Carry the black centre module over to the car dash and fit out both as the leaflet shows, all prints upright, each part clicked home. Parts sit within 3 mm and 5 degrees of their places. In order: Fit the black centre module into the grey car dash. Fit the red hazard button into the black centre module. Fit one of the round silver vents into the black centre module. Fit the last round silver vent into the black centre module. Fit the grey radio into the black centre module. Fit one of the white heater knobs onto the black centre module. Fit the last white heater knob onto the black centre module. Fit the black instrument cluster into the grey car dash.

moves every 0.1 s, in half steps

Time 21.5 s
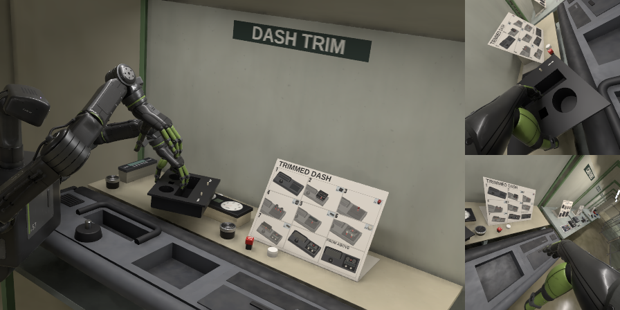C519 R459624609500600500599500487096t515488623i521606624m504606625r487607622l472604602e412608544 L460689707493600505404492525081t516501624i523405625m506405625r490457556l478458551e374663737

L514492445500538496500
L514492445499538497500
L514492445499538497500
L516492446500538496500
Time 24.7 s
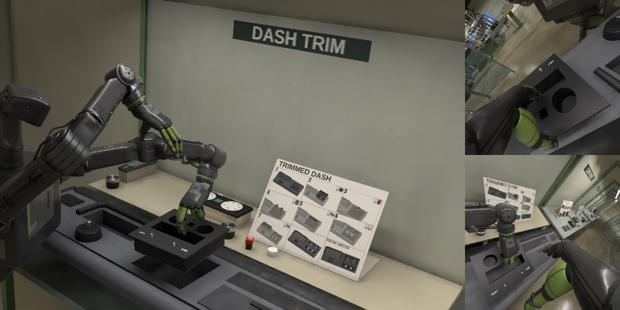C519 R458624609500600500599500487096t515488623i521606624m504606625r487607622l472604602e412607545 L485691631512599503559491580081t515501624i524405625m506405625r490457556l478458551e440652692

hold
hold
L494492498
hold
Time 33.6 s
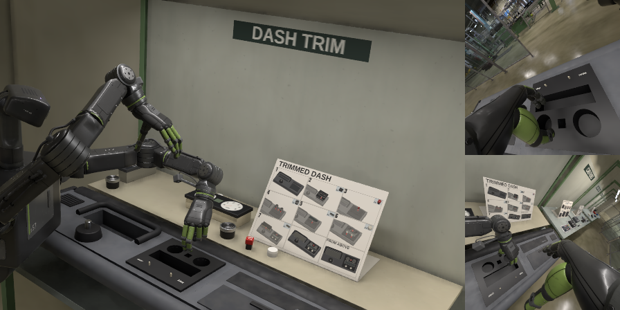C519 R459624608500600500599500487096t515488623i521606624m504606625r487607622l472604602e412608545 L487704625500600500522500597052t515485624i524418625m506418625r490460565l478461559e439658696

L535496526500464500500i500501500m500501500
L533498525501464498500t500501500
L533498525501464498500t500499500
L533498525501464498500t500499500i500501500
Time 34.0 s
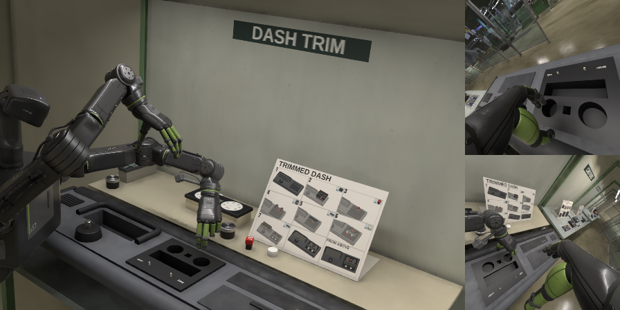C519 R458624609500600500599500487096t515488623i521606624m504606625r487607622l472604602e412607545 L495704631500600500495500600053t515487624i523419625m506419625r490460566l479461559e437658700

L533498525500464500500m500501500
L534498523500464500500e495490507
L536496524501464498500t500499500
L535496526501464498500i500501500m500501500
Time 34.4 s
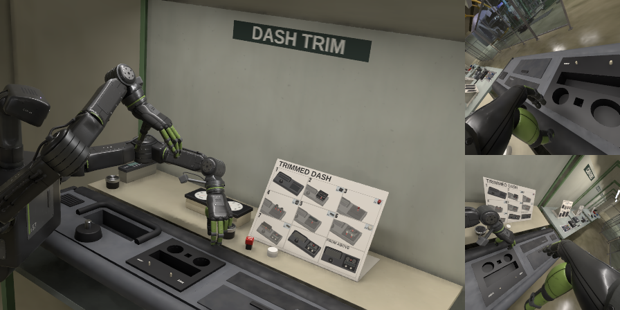C519 R458624608500600500599500487096t515488623i521606624m504606625r487607622l472604602e412607545 L503704637500600500468500595051t515486624i523420625m506420625r490460566l479461559e435656702

L533496527500464500500
L533496525500464500500t500495500i500503500m500503500r500500499
L534498523501464498500t499500500i501500500m500501500r500500499
L536500524501464498500t499500500i500501500r501500500
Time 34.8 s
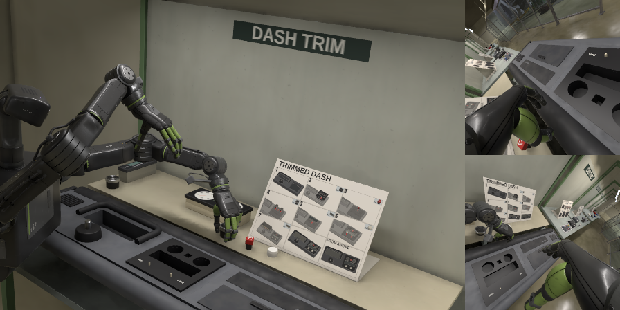C519 R458624609500600500599500487096t515488623i521606624m504606625r487607622l472604602e412607545 L511704643500600500443500582046t515483624i524422625m506422625r490460566l479461559e435655702

L536498524500464500500t500501500r500500501
L534498523500464500500e503486492
L533498525503466499500t500499500m500501500
L533496525503466499500i500501500
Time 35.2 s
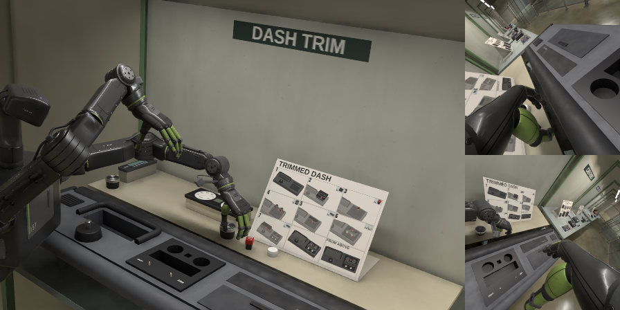C519 R459624608500600500599500487096t515488623i521606624m504606625r487607622l472604602e412607545 L518704648499600500425500566048t515484624i524422625m506422625r490460566l479461559e435653701

L533496525500464500500t500499500
L534496523500464500500
L534496523501464498500
L534496523501464498500t501495500i500502500m500503500r500500499
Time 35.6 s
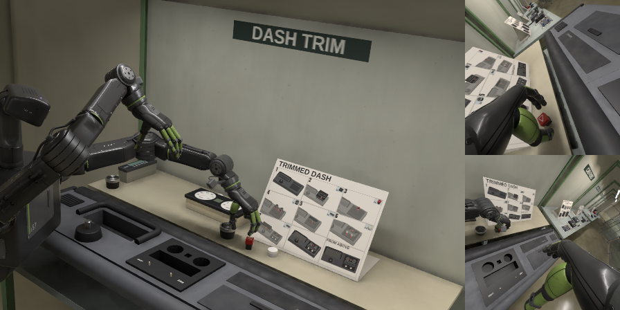C519 R459624608500600500599500487096t515488623i521606624m504606625r487607622l472604602e412607545 L527704654499600499409500541046t515484624i524423625m506423625r490460567l479461559e437651698

L532498523501466498500t500499500i500501500m500501500
L525498518503474499500
L517496511502482501500t500502500
L507496505500490500500
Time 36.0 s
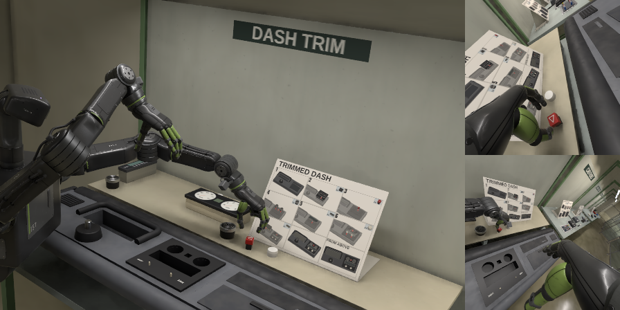C519 R459624608500600500599500487096t515488623i521606624m504606625r487607622l472604602e412607545 L533704659499600500402499521043t515482624i524424625m506424625r490460566l479461559e440651693

hold
L496498500
hold
hold
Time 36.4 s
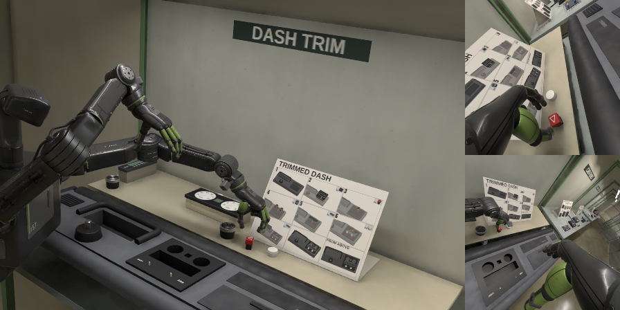C519 R458624608500600500599500487096t515488623i521606624m504606625r487607622l472604602e412607545 L534704659499600500402500520044t515483624i524424625m506424625r490460566l479461559e439651693

hold
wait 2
L497510497
L499526497501502498500e504506495
L499538497e504510495
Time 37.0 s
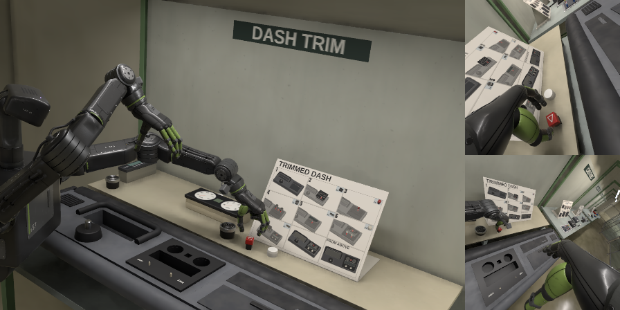C519 R458624608500600500599500487096t515488623i521606624m504606625r487607622l472604602e412607545 L534708659500600500402500521044t515483624i524424625m506424625r490460566l479461559e440651693

L497540497e505522498
L495536496e505522498
L496524499
hold
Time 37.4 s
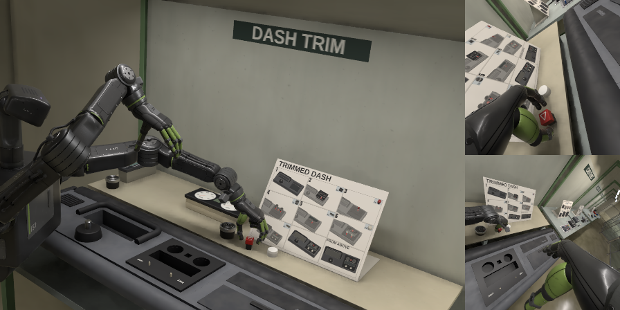C519 R459624608500600500599500487096t515488623i521606624m504606625r487607622l472604602e412607545 L534715659500600500402500521044t515483624i524424625m506424625r490460566l479461559e440655693

L496500499
hold
Lt500495500i500505500m500505500
hold
Lt500495500i500505500m500505500
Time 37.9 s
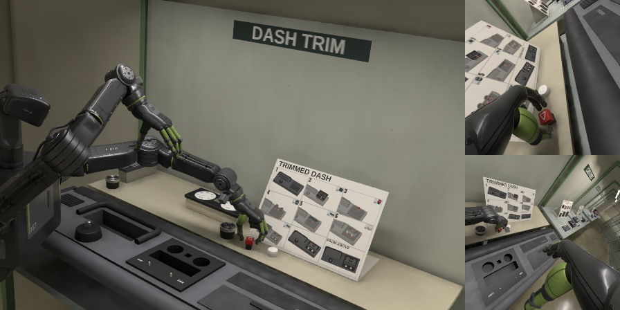C519 R458624608500600500599500487096t515488623i521606624m504606625r487607622l472604602e412607545 L534715659500600500402500521037t515480624i524427625m506427625r490460566l479461559e440655693

Lt500496500i500505500m500505500
Lt500496500i500505500m500505500
Lt500496500i500505500m500505500
Lt500495500i500505500m500505500
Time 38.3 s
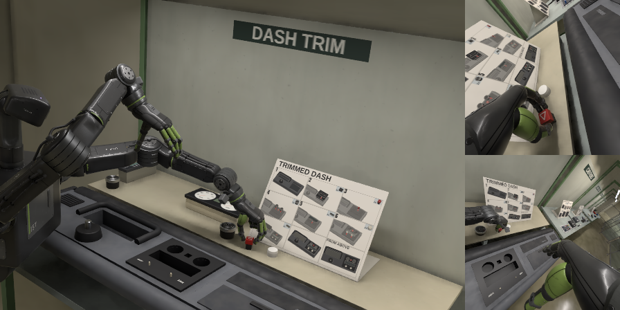C519 R458624608500600500599500487096t515488623i521606624m504606625r487607622l472604602e412607545 L534715659500600500402500521027t515475625i524433625m506433625r490460566l479461559e440655693

Lt500495500i500505500m500505500
Lt499500500i500503500m500501500
Lt501489497i499505499m500505498r500500499l500500499
Lt502477493i499509497m500509496r500500497l500500498
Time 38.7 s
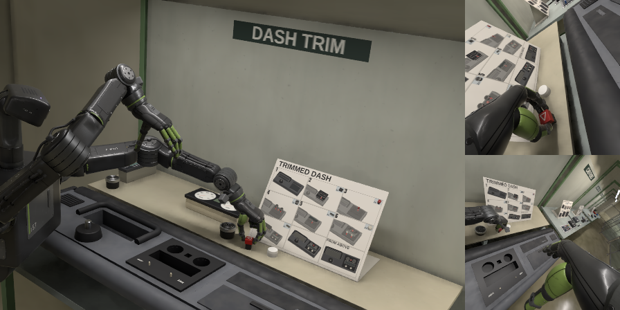C519 R458624608500600500599500487096t515488623i521606624m504606625r487607622l472604602e412607545 L534715659500600500402500521023t515474625i524436626m506436626r490460566l479461559e440655693

Lt503469488i498513495m499514494l501500497
Lt503471489i498514495r500500497
Lt503471489i498516494m499515493r500500497l501499497
Lr500500497
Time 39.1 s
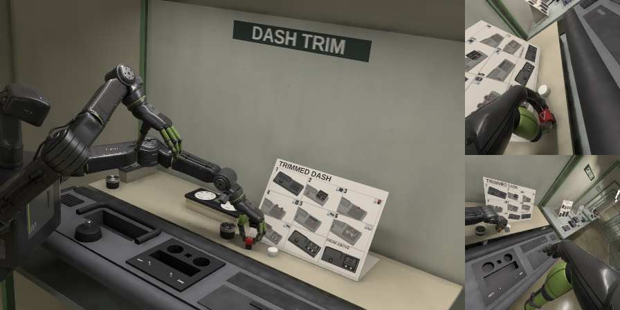C519 R458624608500600500599500487096t515488623i521606624m504606625r487607622l472604602e412607545 L534715659500600500402500521020t515471624i524436625m506436625r490460562l479461556e440655693

Lr500500497l500500498
Lr500499497l500500498
L496484499
L494464498500502500500
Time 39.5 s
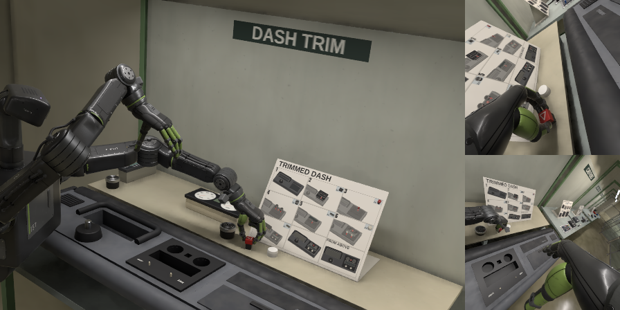C519 R459624608500600500599500487096t515488623i521606624m504606625r487607622l472604602e412607545 L533714659500600500402500521020t515471624i524437625m506436625r490459558l479460553e440655693

L489442494500510500500i497515495r500499498l500499499
L477430487500522500500
L468436482500532500500
L467462479500536500500r499499499l500499499
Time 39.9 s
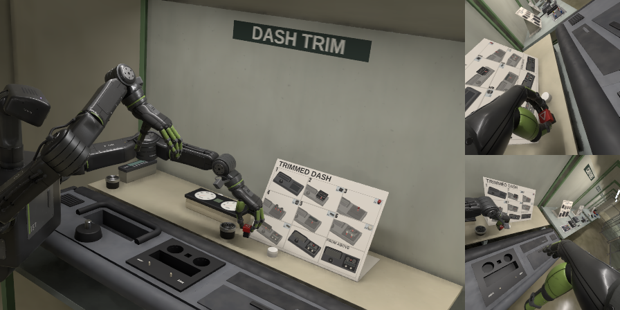C519 R458624608500600500599500487096t515488623i521606624m504606625r487607622l472604602e412607545 L530702657500600500406500535020t515471624i523436625m506436625r490458557l479459552e438650697

L466486477500538500500
L465498479499538502500e494504511
L465500479499538502500e495506509
L465498479498538499500
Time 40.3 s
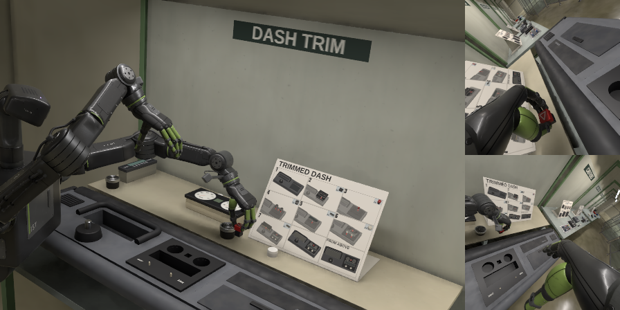C519 R459624609500600500599500487096t515488623i521606624m504606625r487607622l472604602e412607545 L524700653500600500418500558020t515471624i523436625m506436625r490458556l478458551e436651700

L465498479498538499500
L465496479500538500500
L465496479499538502500
L465496479499536502500
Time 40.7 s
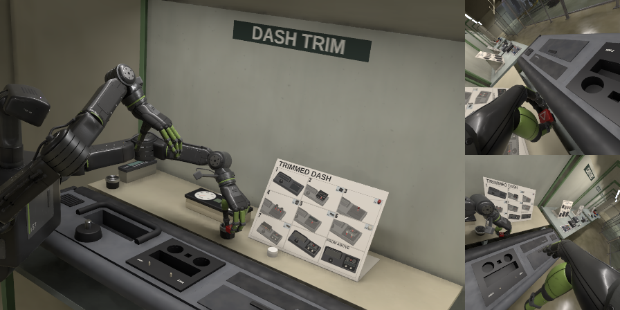C519 R458624608500600500599500487096t515488623i521606624m504606625r487607622l472604602e412607545 L515700648500600499441501581020t515471624i523436625m506436625r490458556l478458551e436654701

L465498479500536500500
L465498479500538500500
L465498479499538502500
L465498479499538502500e507500488
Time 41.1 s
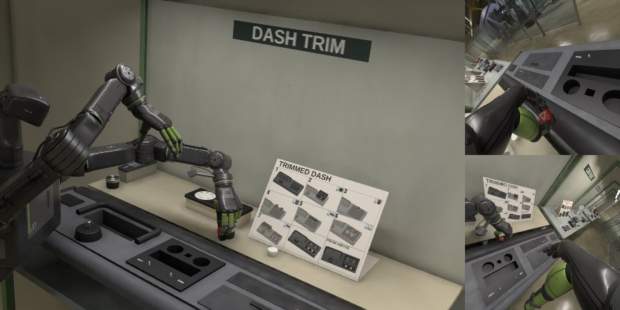C519 R458624608500600500599500487096t515488623i521606624m504606625r487607622l472604602e412607545 L508700643499600499466501594020t515471624i523436625m506436625r490458556l478458551e436657700

L463496478500538500500
L465496479500536500500
L465496479499536502500
L465498479499538502500
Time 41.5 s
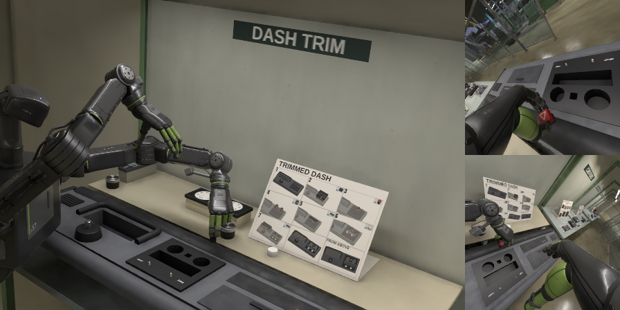C519 R458624608500600500599500487096t515488623i521606624m504606625r487607622l472604602e412607545 L501700639499600499494501600020t515471624i523436625m506436625r490458556l478458551e438657698

L465498479500538500500
L465496479500538500500
L465496479499538502500
L466498477499536502500
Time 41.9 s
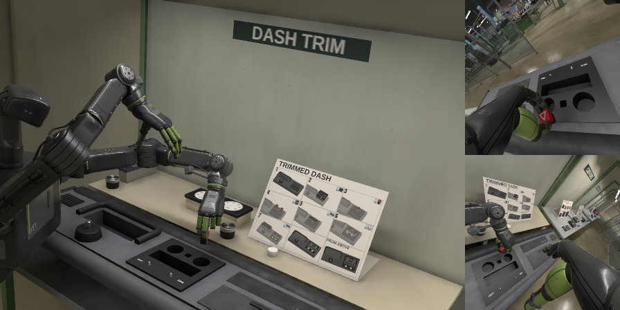C519 R458624608500600500599500487096t515488623i521606624m504606625r487607622l472604602e412607545 L494700635498600499523502597020t515471624i523436625m506436625r490458556l478458551e440658694

L465498479500536500500e512498479
L465498479500538500500e510498478
L465498479500538500500e508500479
L465502479499536502500e511504476
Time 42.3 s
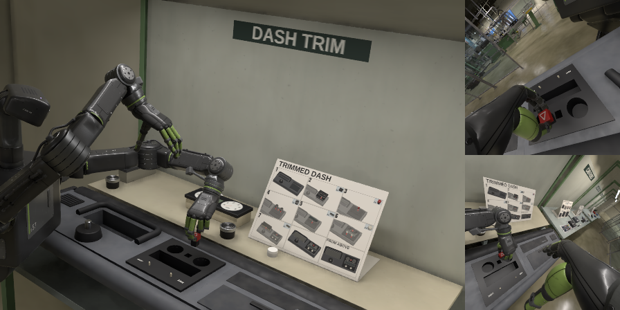C519 R459624608500600500599500487096t515488623i521606624m504606625r487607622l472604602e412607545 L487700630498600499549502587020t515471624i523436625m506436625r490458556l478458551e442658690

L472510483499528502500e506504483
L483524489500516500500e503514492
L491526497e501518498
L496512499e501508498
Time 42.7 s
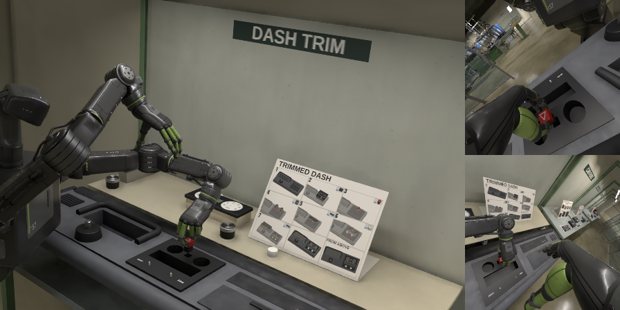C519 R458624608500600500599500487096t515488623i521606624m504606625r487607622l472604602e412607545 L483704628497600499561502579020t515471624i523436625m506436625r490458556l478458551e442660689

Le501500498
L499496497500500500500
hold
hold
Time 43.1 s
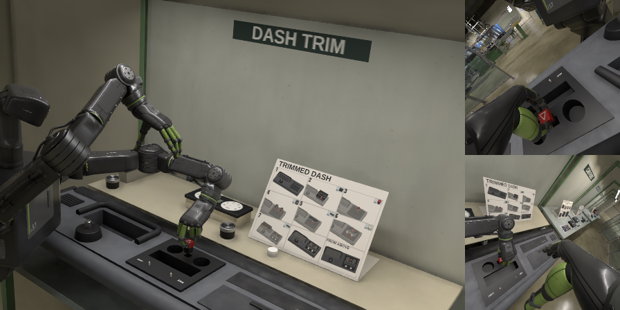C519 R458624608500600500599500487096t515488623i521606624m504606625r487607622l472604602e412607545 L483705628497600499561502579020t515471624i523436625m506436625r490458556l478458551e443660688

hold
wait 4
L498500499
L497504501
L497506501
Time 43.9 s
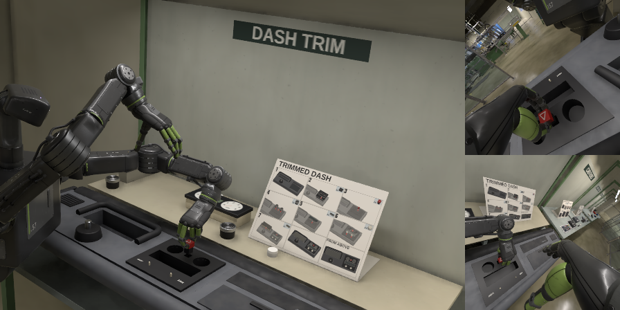C519 R458624608500600500599500487096t515488623i521606624m504606625r487607622l472604602e412607545 L483706628497600499561502579020t515471624i523436625m506436625r490458556l478458551e442661689

L498506499
L498508499
L496508499
L497508497
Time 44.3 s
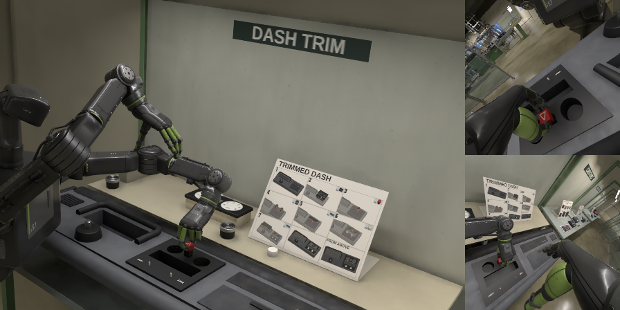C519 R458624608500600500599500487096t515488623i521606624m504606625r487607622l472604602e412607545 L483708629497600499561502579020t515471624i523436625m506436625r490458556l478458551e442662689

L497508497
L498506499
L498506499
L498506499
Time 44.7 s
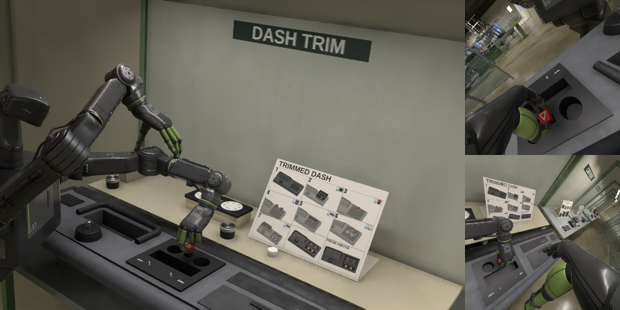C519 R458624608500600500599500487096t515488623i521606624m504606625r487607622l472604602e412607545 L483710629497600499561502579020t515471624i523436625m506436625r490458556l478458551e442663689

L496508499
L496508499
L497508497
L497506497
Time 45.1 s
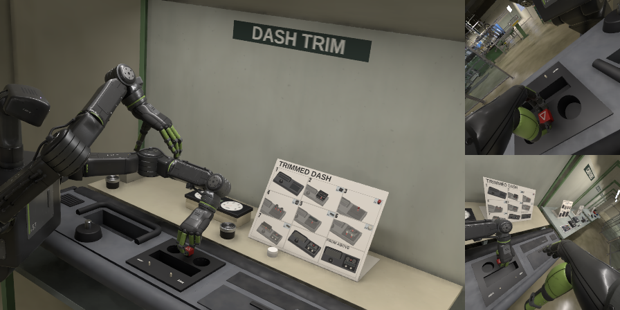C519 R458624608500600500599500487096t515488623i521606624m504606625r487607622l472604602e412607545 L483712628497600499561502579020t515471624i523436625m506436625r490458556l478458551e442664689

L497506497
L498506499
L499506497
L499508497
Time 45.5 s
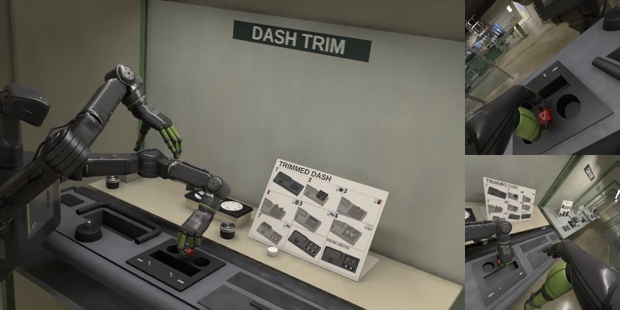C519 R458624608500600500599500487096t515488623i521606624m504606625r487607622l472604602e412607545 L483714628497600499561502579020t515471624i523436625m506436625r490458556l478458551e442665689

L499508497
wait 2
L499504497t501483495i499509497m500508497
L499502497t500498500i500501500m500501500
L499500497t500502500i500498500m500498500
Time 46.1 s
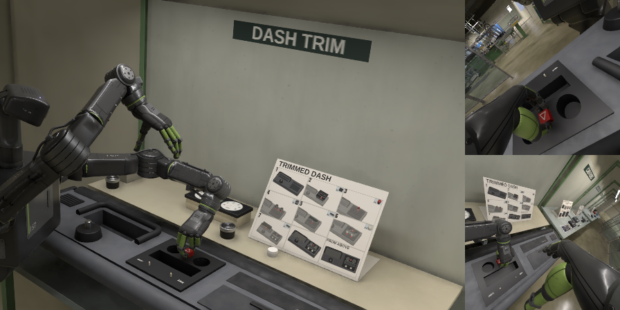C519 R458624608500600500599500487096t515488623i521606624m504606625r487607622l472604602e412607545 L483714628497600499561502579021t516472624i523436625m506436625r490458556l478458551e442665688

Lt500504500i500496500m500496500
L498496499t500508500i500491500m500491500r500501502l500501501
L498488499500498500500t500501500i500497500m500498500r500500503
L500466504501494498500t500505500i500494500m500494500r500501504l501503503
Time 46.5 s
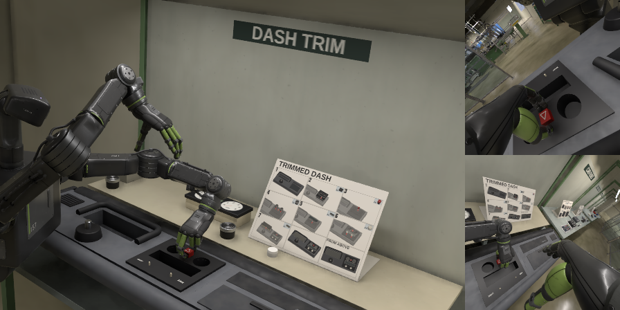C519 R459624608500600500599500487096t515488623i521606624m504606625r487607622l472604602e412607545 L483713628497600499561502579034t515478625i524429626m506429625r490458558l478459552e442665689

L505450510501488498500t500504500i500495500m500495500l501501505
Re502502501 L511452521500476500500r500503504l501501504e489474524
L516466532500466500500t500504500i500496500m500496500
L518480537500464500500r500501503l500500502
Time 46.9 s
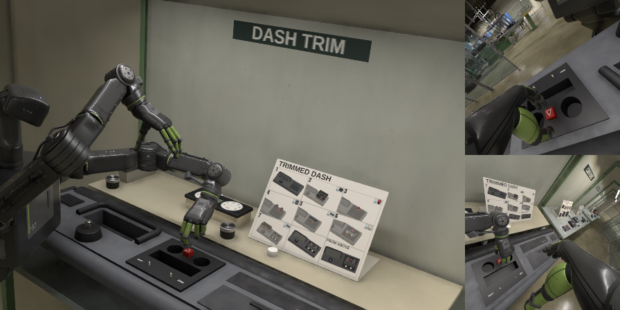C519 R458624608500600500599500487096t515488623i521606624m504606625r487607622l472604602e412607545 L486704633498600499546502589043t515482625i524424626m506424625r490461563l479461557e440660694

L518490537500462500500t500503500i500497500m500497500
L520496533501462498500l500500502
L520496533501462498500t500503500i500497500m500497500r500499501
L520496533500464500500i500498500r500499501l501500501
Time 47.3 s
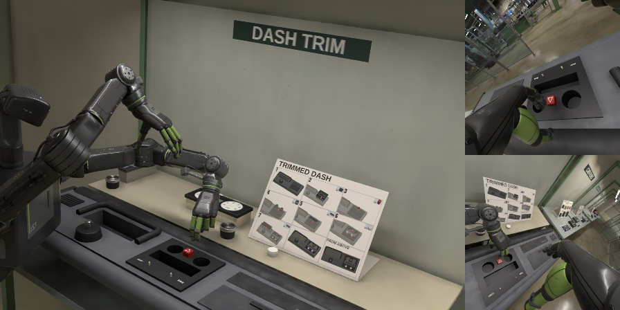C519 R459624609500600500599500487096t515488623i521606624m504606625r487607622l472604602e412607545 L491703641498600499519502598050t515485625i524421626m506421625r490461564l478461559e436660702

L519496535502464501500t500503500i500498500m500497500r500499501
L521498535502462501500r500500501e483490523
L521496535501462498500t500503500i500497500m500498500r500500501
L519496535501462498500i500498500
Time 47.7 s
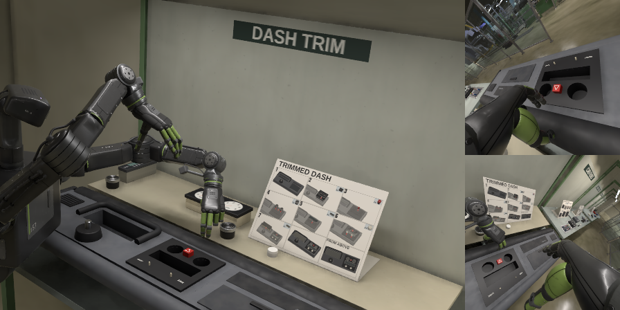C519 R459624608500600500599500487096t515488623i521606624m504606625r487607622l472604602e412608545 L496703649498600499491501600055t515488625i524418626m506418625r490460566l479461559e431658707

R496498499 L519496535501462498500t500503500i500497500m500497500
L520498533500464500500m500498500
L521498531500464500500t500503500i500497500m500497500
L520498533503462499500
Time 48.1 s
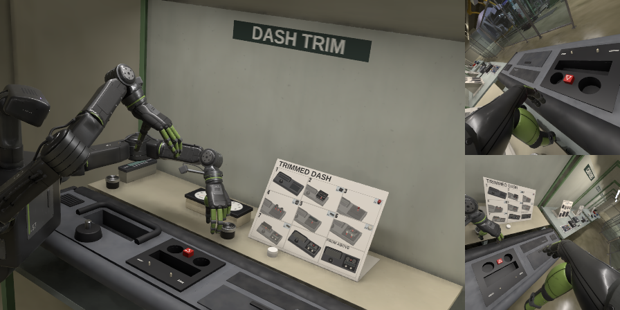C519 R458624609500600500599500487096t515488623i521606624m504606625r487607622l472604602e412608545 L501703657499600498463501593061t515491625i524415626m506415625r490460566l479461559e428658712

L519498535503462499500t500503500i500497500m500497500
L520496533501462498500t500502500
L520498533501462498500t500503500i500498500m500497500e490490511
L522498534501464498500t500502500e490490509
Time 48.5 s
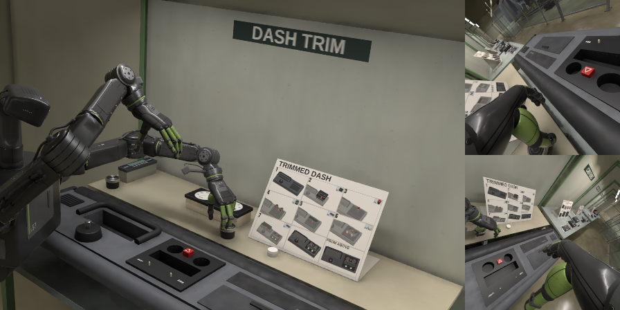C519 R458624609500600500599500487096t515488623i521606624m504606625r487607622l472604602e412607545 L506703665499600499438500579067t515494625i524412626m506412625r490460566l479461559e424657715

L521498535500464500500t500503500i500497500m500498500e493492506
L519498535502462501500i500498500
L519496535503462499500t500503500i500497500m500497500
L519496535501464498500m500498500
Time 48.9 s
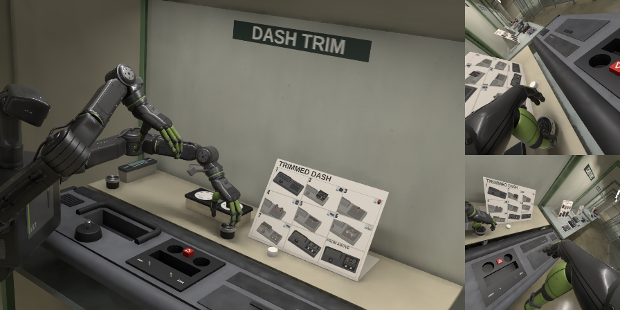C519 R459624609500600500599500487096t515488623i521606624m504606625r487607622l472604602e412608545 L511703673499600500419500558072t515497625i524410626m506410625r490460566l479461559e423655716

L518496532501464498500i500498500m500498500
L514496525503472499500
L509496516502480501500
L504496508500490500500
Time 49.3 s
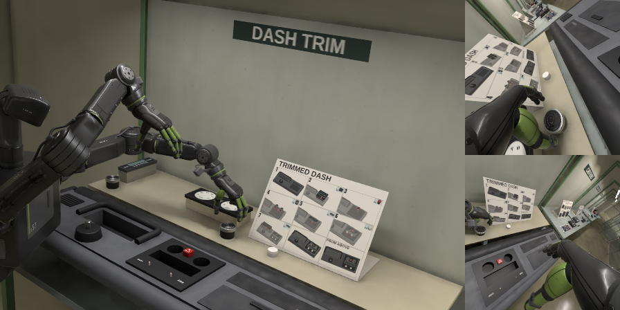C519 R458624609500600500599500487096t515488623i521606624m504606625r487607622l472604602e412607545 L514703679500600500408500539075t515498625i524408626m506408625r490460566l479461559e422654717

L500498500
hold
hold
hold
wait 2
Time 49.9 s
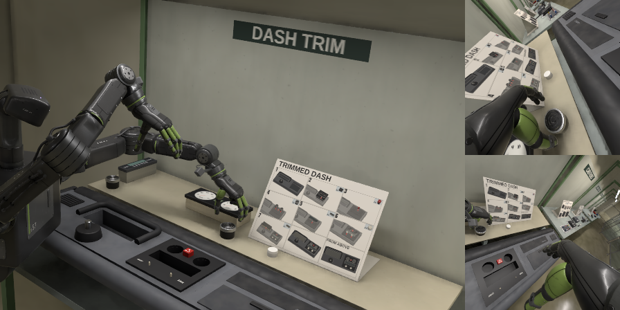C519 R458624609500600500599500487096t515488623i521606624m504606625r487607622l472604602e412607545 L515703679500600500408500538075t515498625i524408626m506408625r490460566l479461559e422654717

L496510499
L496522499
L496534499
L494538498
